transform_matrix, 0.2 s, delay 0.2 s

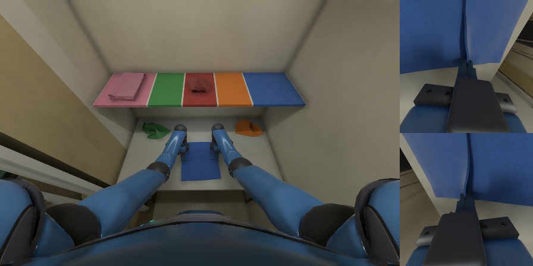R 498 -114 849, -45 -2 -89, 89 4 -45, 3. L 489 115 851, -45 -1 -89, -89 -4 45, 3. Base. Head 0 54. Camera 105 0 1698, 58 0 -81, 0 -100 0
right matrix: -0.043 0.894 -0.447 0.498 0.999 0.036 -0.023 -0.114 -0.004 -0.447 -0.894 0.849; gripper: 0.003
left matrix: 0.042 -0.891 -0.452 0.489 -0.999 -0.039 -0.015 0.115 -0.005 0.452 -0.892 0.851; gripper: 0.003
base: 0.000 0.000 0.000
head: 0.001 0.948

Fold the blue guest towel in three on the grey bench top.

right matrix: -0.042 0.939 -0.340 0.476 0.999 0.039 -0.014 -0.115 0.000 -0.341 -0.940 0.873; gripper: 0.000
left matrix: 0.041 -0.939 -0.341 0.471 -0.999 -0.039 -0.014 0.114 0.000 0.342 -0.940 0.876
